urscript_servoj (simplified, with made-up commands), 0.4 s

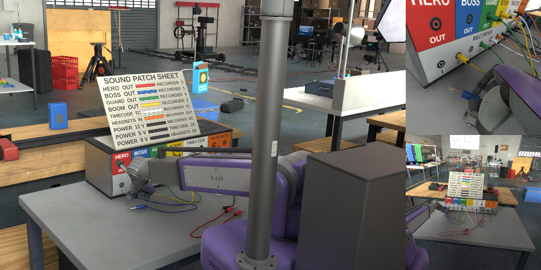R joints -15 76 124 -37 -50 105, 758 116 36, 38 26 -89, 47 -88 -6, 0, tips 18 36 104, 19 60 105, 7 33 70, -8 29 64, -17 31 57. Torso joints 654. Base. Camera -695 729 751, 81 -51 -28, -52 -85 4
servoj([-0.2663, 1.3350, 0.124, -0.6490, -0.8700, 1.8301])
rq_move(255)
set_thumb([0.018, 0.036, 0.104])
set_index([0.019, 0.060, 0.105])
set_middle([0.007, 0.033, 0.070])
set_ring([-0.008, 0.029, 0.064])
set_little([-0.017, 0.031, 0.057])
set_torso([0.654])
set_base([0.000, 0.000, 0.0000])

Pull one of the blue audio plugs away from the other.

servoj([-0.2921, 1.3523, 0.158, -0.6982, -1.0316, 2.0329])
rq_move(254)
set_thumb([0.018, 0.041, 0.101])
set_index([0.020, 0.053, 0.101])
set_ring([-0.008, 0.029, 0.062])
set_little([-0.017, 0.031, 0.058])
